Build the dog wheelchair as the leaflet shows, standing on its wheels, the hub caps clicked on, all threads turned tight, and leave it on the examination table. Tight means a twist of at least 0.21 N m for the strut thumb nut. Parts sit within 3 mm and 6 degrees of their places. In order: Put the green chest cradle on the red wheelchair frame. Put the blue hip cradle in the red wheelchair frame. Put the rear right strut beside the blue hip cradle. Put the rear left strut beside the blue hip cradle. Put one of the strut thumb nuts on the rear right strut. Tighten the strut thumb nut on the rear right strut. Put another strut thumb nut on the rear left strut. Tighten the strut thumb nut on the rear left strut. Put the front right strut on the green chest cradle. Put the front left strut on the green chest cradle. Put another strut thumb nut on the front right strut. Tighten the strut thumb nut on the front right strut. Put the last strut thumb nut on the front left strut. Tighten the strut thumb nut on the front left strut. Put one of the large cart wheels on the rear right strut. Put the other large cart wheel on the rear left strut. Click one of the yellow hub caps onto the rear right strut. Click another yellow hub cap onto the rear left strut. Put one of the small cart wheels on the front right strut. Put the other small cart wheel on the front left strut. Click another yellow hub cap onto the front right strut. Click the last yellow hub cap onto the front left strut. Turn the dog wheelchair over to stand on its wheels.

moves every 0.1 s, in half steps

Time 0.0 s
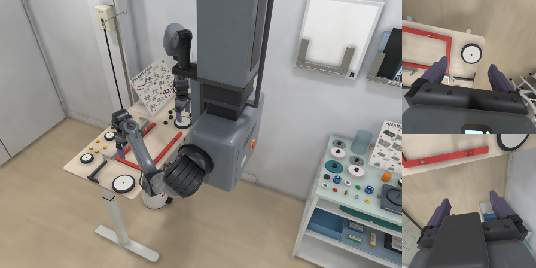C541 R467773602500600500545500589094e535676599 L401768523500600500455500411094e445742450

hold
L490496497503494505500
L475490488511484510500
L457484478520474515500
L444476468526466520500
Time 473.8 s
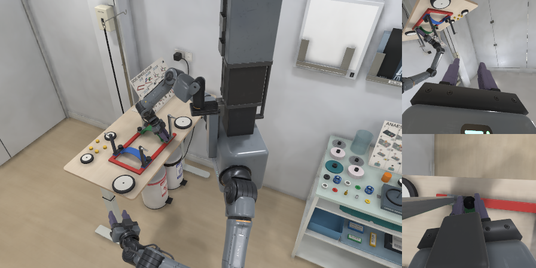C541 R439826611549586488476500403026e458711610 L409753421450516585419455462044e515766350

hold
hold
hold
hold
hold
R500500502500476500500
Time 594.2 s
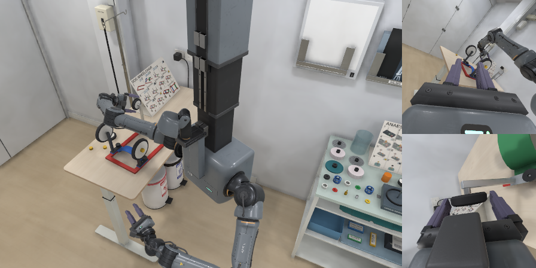C541 R387788657582543538474587457093e380739558 L412789453442486580574451545036e526804375

hold
hold
hold
R470490510502498500500
R442480524504490503500
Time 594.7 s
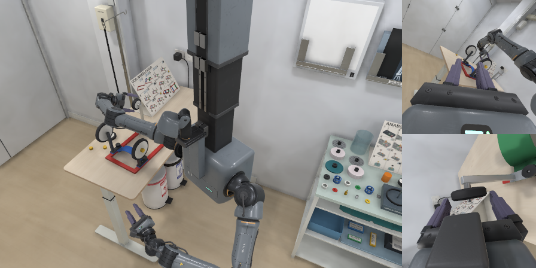C541 R382787659581543540474587458093e380740559 L412789453442486580574451546036e526804375

R433470543507474511500
R434468555509458519500
R436484552508452527500
R438504538506452531500
R443526518503454535500
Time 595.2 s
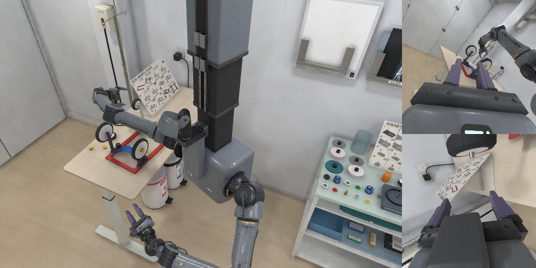C541 R365784671549554568472584453093e380733557 L412789453442486580574451545036e526804375

R447544503501456538500
R452558485496458540500
R456566472492462543500
R460572456488466545500
R465574447485468546500e518456501
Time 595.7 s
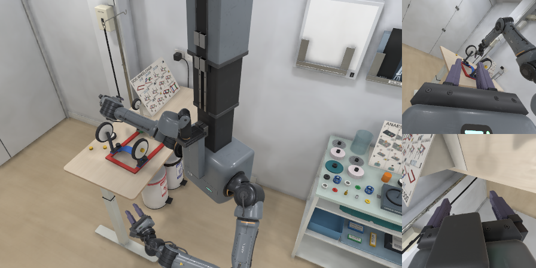C541 R352801664497568573461567437093e382720550 L412789453442486580574451545036e526804375

R470574437483472548500e520460513
R474570430481476548500e520470519
R476562424481478548500e517480525
R479556420479480550500e516488532
R481546421477482549500e517496541
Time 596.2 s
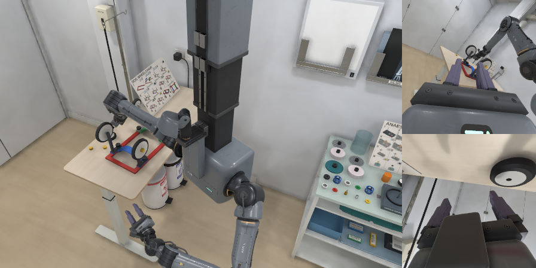C541 R345818643451567556452533418093e387713556 L412789453442486580574451545036e526804375

R485536423477484549500
R486524427479486548500
R487516436480488544500
R485518460486492530500
R486524484492496515500
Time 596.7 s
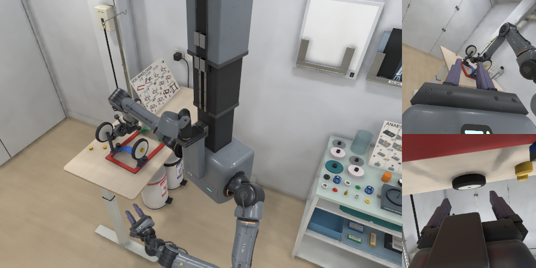C541 R341825628424551540454502411093e390717566 L412789453442486580574451545036e526804375

R490518497497498508500
R496506499500498502500
hold
hold
R498508502
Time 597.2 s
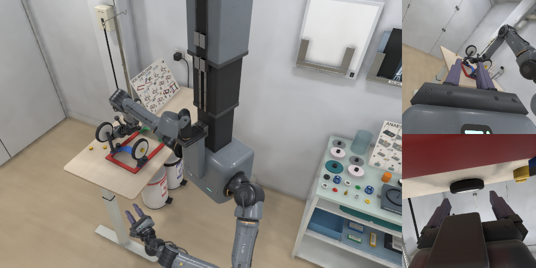C541 R340826627423550539455500411093e390719568 L412789453442486580574451545036e526804375

R495516503
R491522505
R489524505500500500460
R492520503500500500460
R496514501500500500460
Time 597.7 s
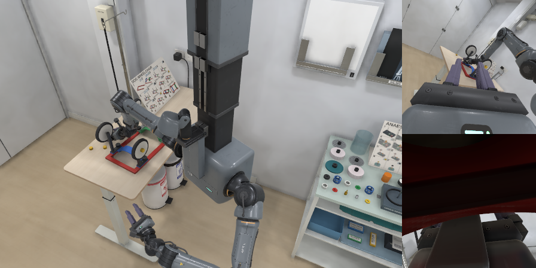C541 R338832628423550539455500411092e390724572 L412789453442486580574451545036e526804375

hold
R500500500500500500460
R500500500500500500490
R498500502500500500490
R498500500500500500490
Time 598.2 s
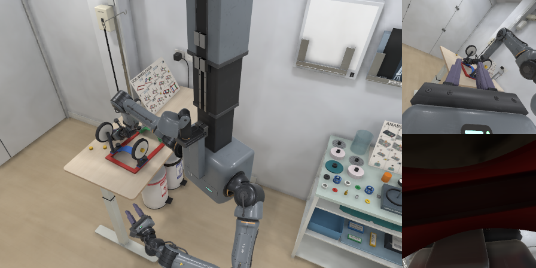C541 R338833629423550539455500411079e390724572 L412789453442486580574451545036e526804375

R500500500
hold
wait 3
R504470501500498498500
R514446500501496492500e499454465
R544454502504492472500
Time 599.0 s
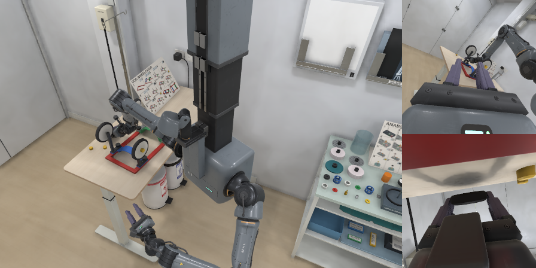C541 R341825628425554538457503410079e390719568 L412789453442486580574451545036e526804375

R576476505507486452500
R598480506508482445500
R608472505508480445500
R612462506506476446500e496482459
R614454508505474448500
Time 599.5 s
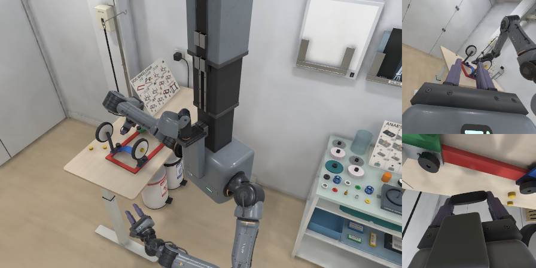C541 R369817629454583530483525405079e387712554 L412789453442486580574451545036e526804375

R614444510507472450500
R611438512509470451500
R609434513511468453500
R605430517512466455500
R596430522512464455500
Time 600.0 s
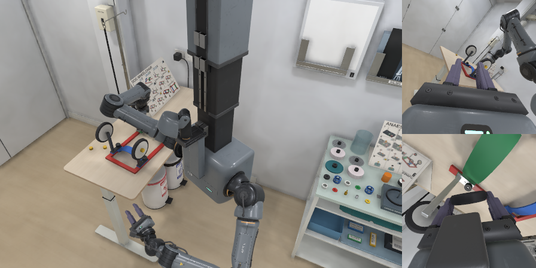C541 R399799632485594530525533409079e385711546 L412789453442486580574451545036e526804375

R583432526514462458500
R566438532518458460500
R549444537519456462500e489518490
R535448541521456465500
R522452542521458465500
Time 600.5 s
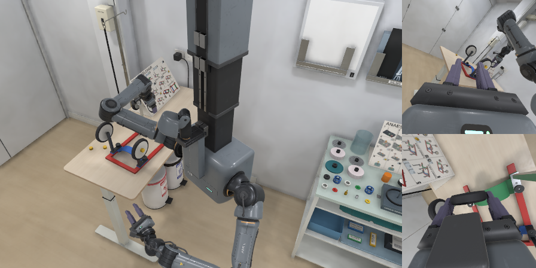C541 R413783642504590544569530434079e382716543 L412789453442486580574451545036e526804375

R517456539521458465500
R513458534521458465500
R510464530523460463500
R506466527524462461500
R501468522524462461500
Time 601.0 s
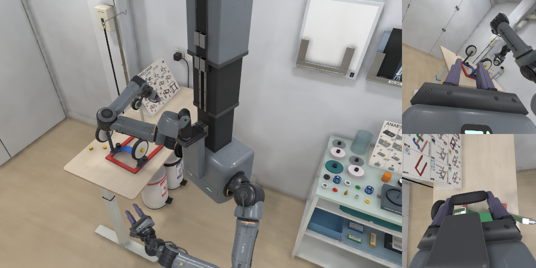C541 R416772650513575565595509471079e378727539 L412789453442486580574451545036e526804375

R497470518524464461500
R494474513524464459500
R492476511524466459500
R487478506524468459500
R481482503522468459500
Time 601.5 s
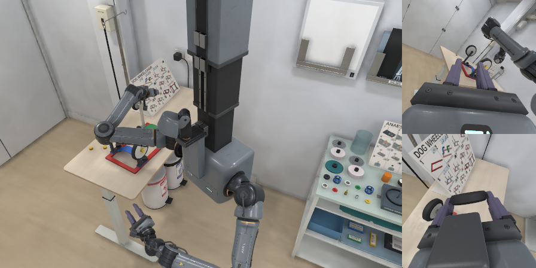C541 R414765653513553584596472502079e374742530 L412789453442486580574451545036e526804375

R476488501519470462500
R472492500519474468500
R474496498514480476500
R478500497511484481500
R478502497508486483500
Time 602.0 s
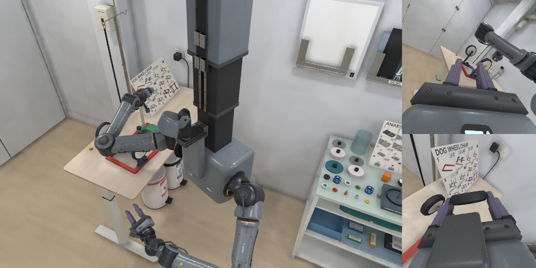C541 R407764653507539592583447516079e375755522 L412789453442486580574451545036e526804375

R480502497508488485500
R488500498505492491500
hold
hold
B500501499
B502506495
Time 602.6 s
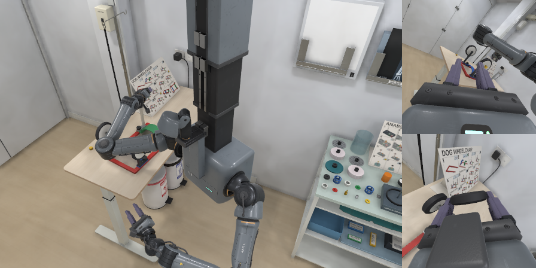C541 R405764653505536593579442518079e375759520 L412789453442486580574451545036e526804375

B505516487
B508528477
B512538468
B515546460
B518553454
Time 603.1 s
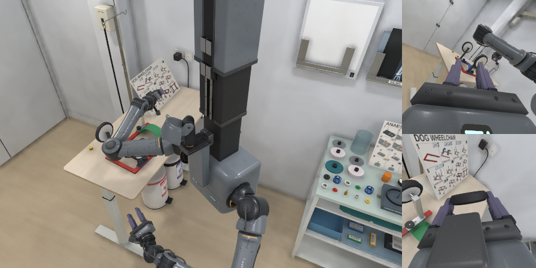C541 R428764647514536592581442511079e386758517 L415789447450485585578451538036e522804358

B520557451
B520560449
B520559449
B520557451
B518553454
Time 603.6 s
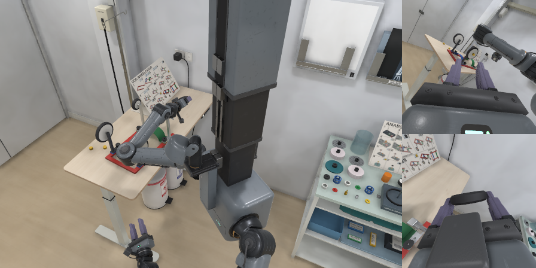C541 R472764627531536588581442495079e405758509 L421789433467486593584451522036e508804326

B515547460
B512538467
B509528475
B506518484
hold
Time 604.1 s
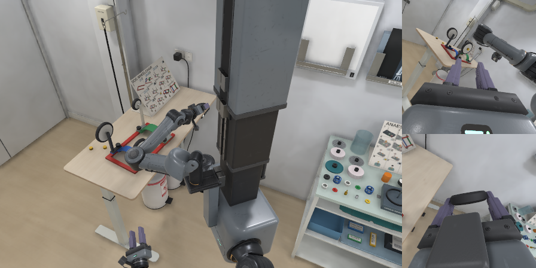C541 R496765611541536584580442486079e416758502 L422789425478486597586451512036e497804308

hold
hold
R500498502
hold
hold
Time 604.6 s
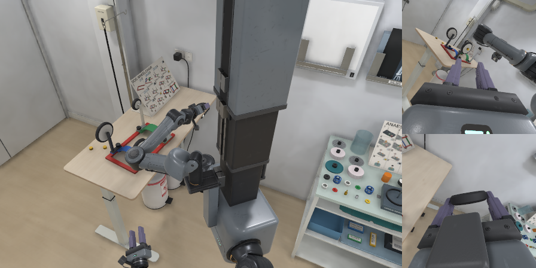C541 R496764611541536584580442486079e416758502 L422789425478486597586451512036e497804308

hold
hold
R469482504506490489500
R437466505514478476500
R417472499515472464500
